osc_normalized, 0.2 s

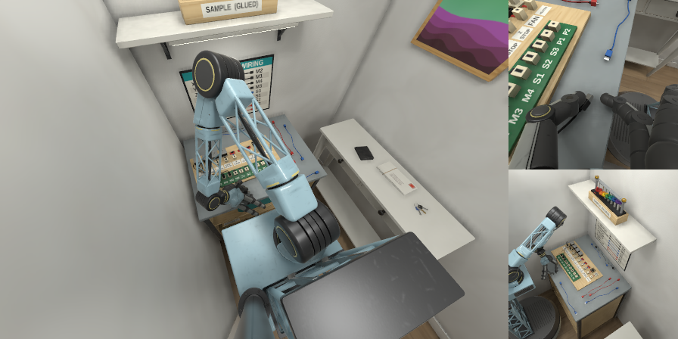R 389 64 30, 18 -69 -70, -97 -25 0, 25, tips 0 -25 176, 30 122 159, 0 23 178, -30 125 157. Base. Camera 4 178 900, 50 -20 -84, -37 -93 0

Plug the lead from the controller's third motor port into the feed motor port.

[-0.010, 0.010, 0.003, 0.000, 0.000, 0.000, 0.66, 0.000, 0.000, 0.000, 0.000, 0.000, 0.000, 0.000, 0.000, 0.000, 0.000, 0.000, 0.000, 0.000, 0.000, 0.000]
